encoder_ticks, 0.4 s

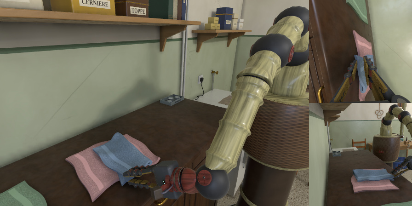R joints -41 58 43 37 99 -65 53, 770 320 38, 72 -56 -41, 22 -38 90, 21. Torso joints 468. Camera 736 819 493, -7 -93 -36, -100 8 -1
1577,2711,2532,2468,3176,1306,2654,21,468

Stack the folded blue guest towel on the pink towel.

1574,2676,2527,2491,3238,1335,2629,32,468
